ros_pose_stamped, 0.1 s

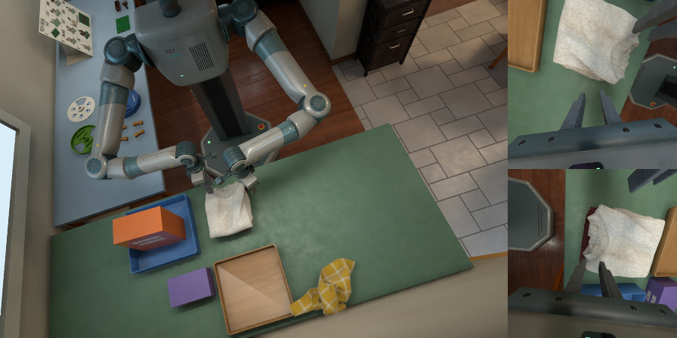R 536 -100 125, 19 0 -98, 98 0 19, 31. L 598 76 154, 6 2 -100, -89 -46 -6, 34. Base. Camera 1002 174 1244, -40 -5 -91, 23 96 -16
right_pose: {position: {x: 0.5355, y: -0.1000, z: 0.1252}, orientation: {x: 0.705, y: 0.703, z: 0.066, w: 0.068}}
right_gripper: {position: 0.0311}
left_pose: {position: {x: 0.5980, y: 0.0756, z: 0.1543}, orientation: {x: -0.854, y: 0.520, z: -0.020, w: 0.021}}
left_gripper: {position: 0.0343}
base: {forward: 0.0000, left: 0.0000, turn_left: 0.000}

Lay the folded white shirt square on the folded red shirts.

right_pose: {position: {x: 0.5363, y: -0.1105, z: 0.1252}, orientation: {x: 0.705, y: 0.702, z: 0.074, w: 0.072}}
right_gripper: {position: 0.0351}
left_pose: {position: {x: 0.5821, y: 0.0612, z: 0.1463}, orientation: {x: -0.809, y: 0.585, z: -0.044, w: 0.046}}
